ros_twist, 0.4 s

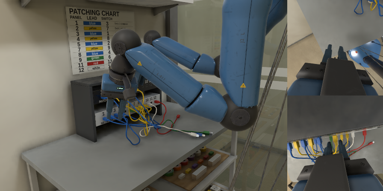R 633 -14 232, 42 0 -91, 0 -100 0, 24. L 386 342 220, 39 -7 -92, -57 -81 -17, 24. Base. Camera -139 761 437, 67 -70 -24, -73 -69 -4

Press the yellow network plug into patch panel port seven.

right_twist: {linear: {x: 0.013, y: 0.001, z: -0.039}, angular: {x: 0.01, y: -0.02, z: -0.06}}
right_gripper: {position: 0.024}
left_twist: {linear: {x: 0.000, y: 0.000, z: 0.000}, angular: {x: 0.00, y: 0.00, z: 0.00}}
left_gripper: {position: 0.024}
cmd_vel: {linear: {x: 0.000, y: 0.000}, angular: {z: 0.000}}
